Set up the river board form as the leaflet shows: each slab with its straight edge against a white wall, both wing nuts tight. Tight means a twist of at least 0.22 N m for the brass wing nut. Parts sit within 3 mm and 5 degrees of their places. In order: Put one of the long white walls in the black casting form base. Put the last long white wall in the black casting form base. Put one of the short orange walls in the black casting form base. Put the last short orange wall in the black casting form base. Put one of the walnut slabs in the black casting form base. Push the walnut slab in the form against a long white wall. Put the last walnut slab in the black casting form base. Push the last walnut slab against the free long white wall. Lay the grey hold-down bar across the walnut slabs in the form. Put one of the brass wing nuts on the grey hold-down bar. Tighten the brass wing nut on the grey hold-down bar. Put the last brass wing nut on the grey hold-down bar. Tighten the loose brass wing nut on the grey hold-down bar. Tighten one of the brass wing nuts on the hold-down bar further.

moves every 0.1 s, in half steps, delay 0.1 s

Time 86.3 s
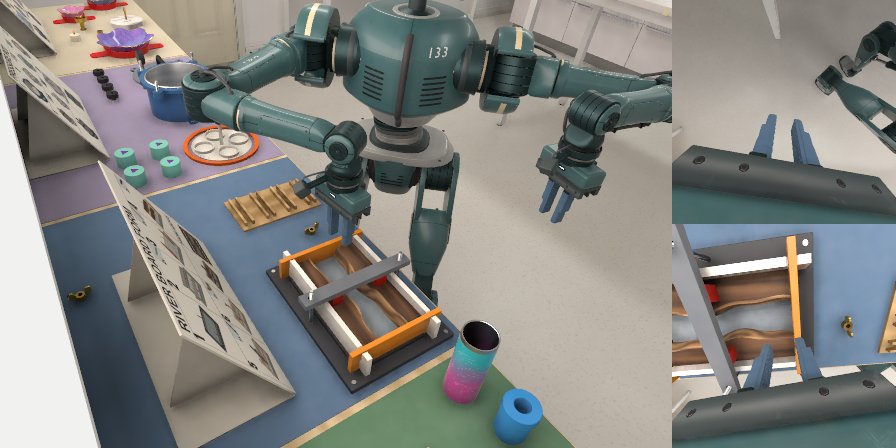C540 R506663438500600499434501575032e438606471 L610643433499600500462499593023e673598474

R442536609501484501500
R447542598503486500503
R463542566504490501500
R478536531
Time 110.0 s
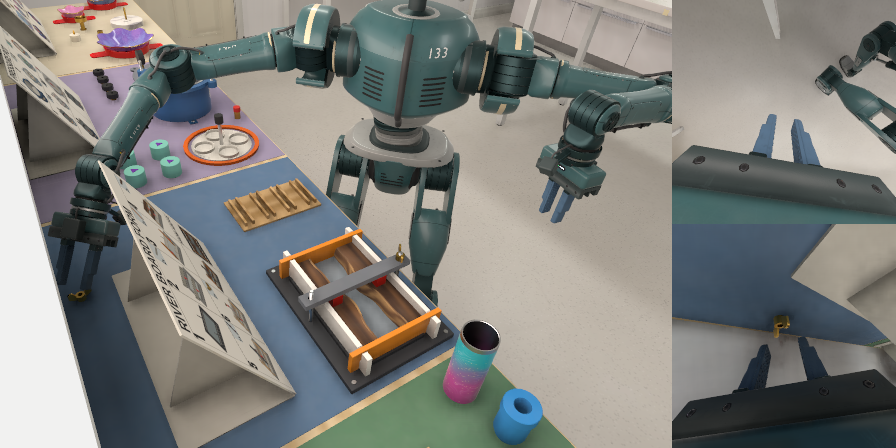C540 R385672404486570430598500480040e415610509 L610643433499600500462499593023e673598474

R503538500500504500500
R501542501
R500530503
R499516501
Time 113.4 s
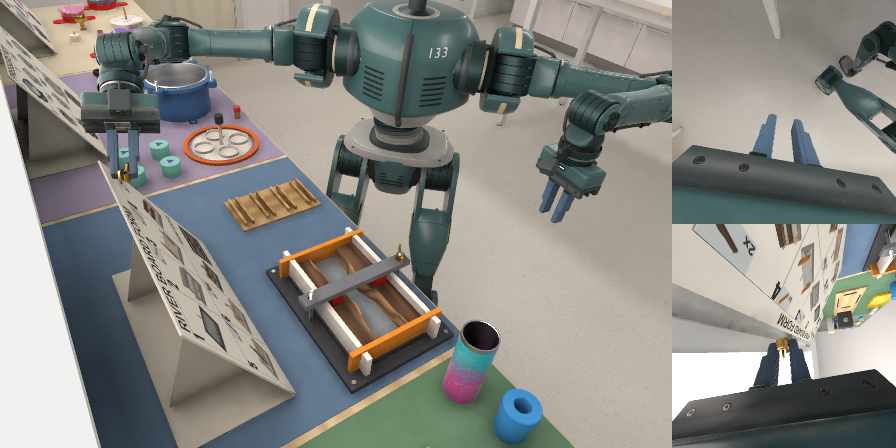C540 R430610402520555419594512532015e413599517 L610643433499600500462499592023e673598474

R607556480511488499500
R605558479510488501500
R604562480508490500500
R604562480510490498500e517506442
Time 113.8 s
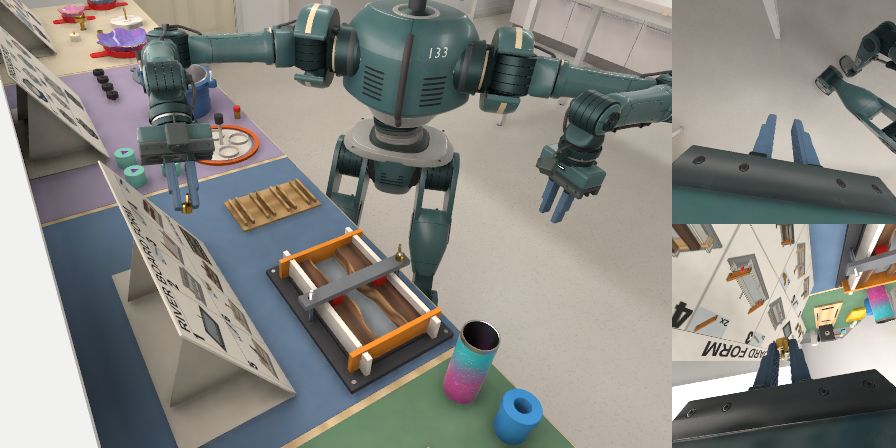C540 R452622397527561426591509540015e415601507 L610643433499600500462499592023e673598474

R605564479510490498500e523504438
R605564476510490498500
R604564477510490498500
R599562479510490498500
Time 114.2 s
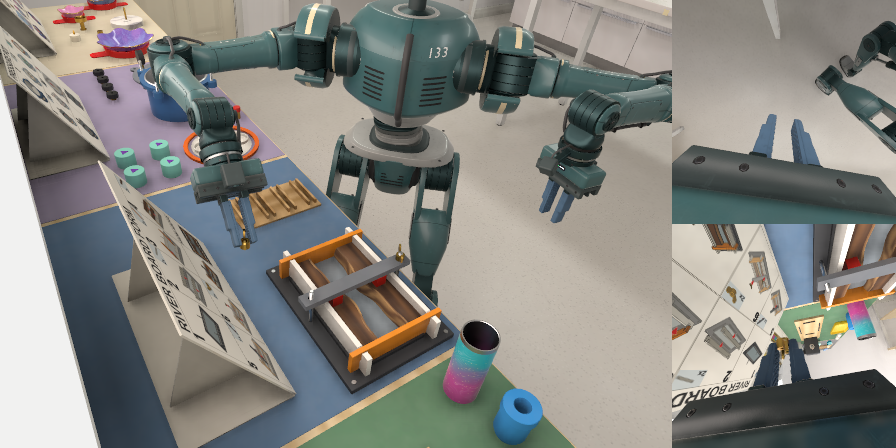C540 R475636392533566433588505547015e421603492 L610643433500600500462499593023e673598474

R594560482508492500500
R586556485507492498500
R562544491504494498500
R537532495504496498500
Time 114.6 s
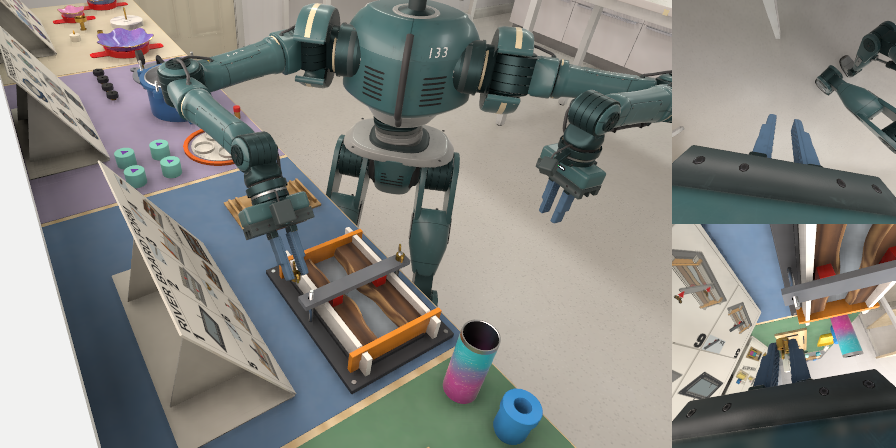C540 R494648388538570439585501553015e429608481 L610643433500600500462499593023e673598474

R515520498
R506510500
R500502500
hold
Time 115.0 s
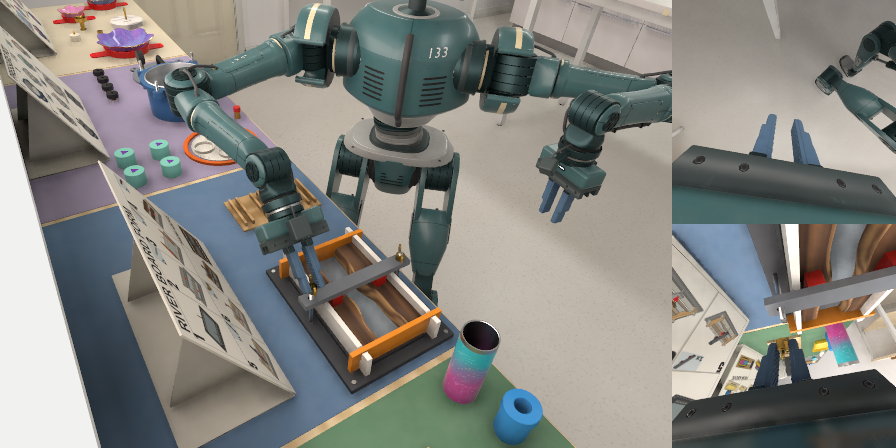C540 R497652388538570440584500554015e430610480 L610643433499600500462499593023e672598474

hold
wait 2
R498504511
R497510521501500501500
R498514520503500503500
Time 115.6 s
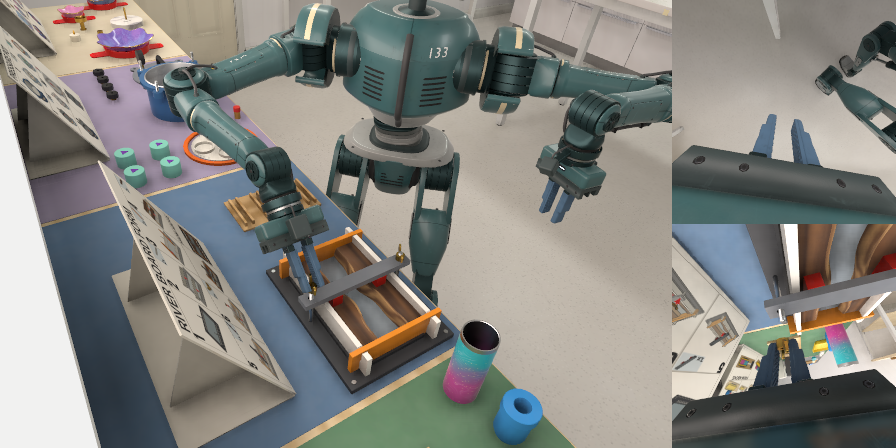C540 R497653390538571441584500554015e429610481 L610643433499600500462499592023e673598474

R499516513
R502512507
R500506503
hold
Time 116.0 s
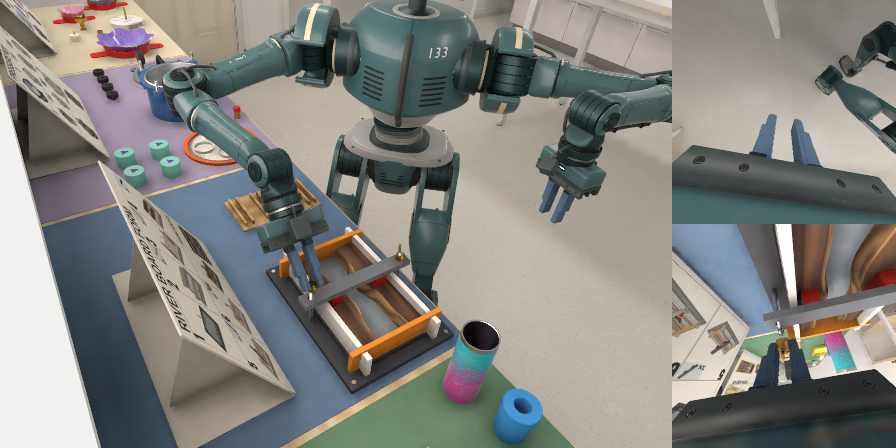C540 R497655392538572441584500554015e429611482 L610643433499600500462499592023e673598474

hold
R500500500
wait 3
R500502503
R500504503
R499510501e499498501
R499512501e500500500
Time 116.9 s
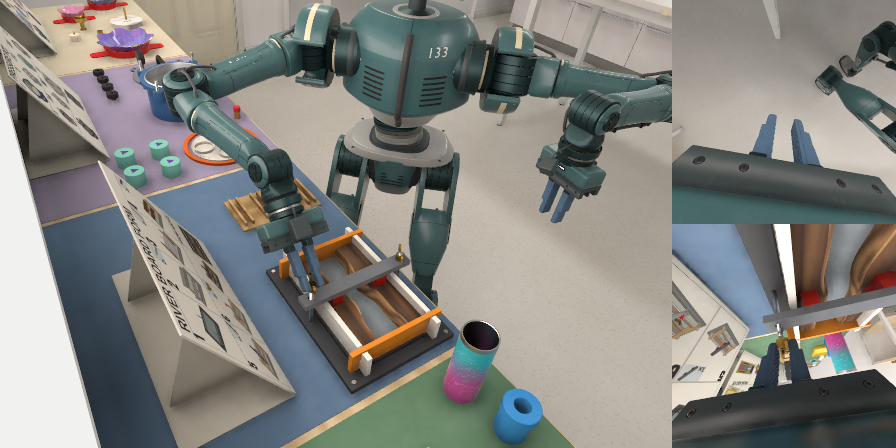C540 R497656392538572441584500554015e429611482 L610643433499600500462499593023e673598474

R500512500
R500512500
R500512500
R499510501
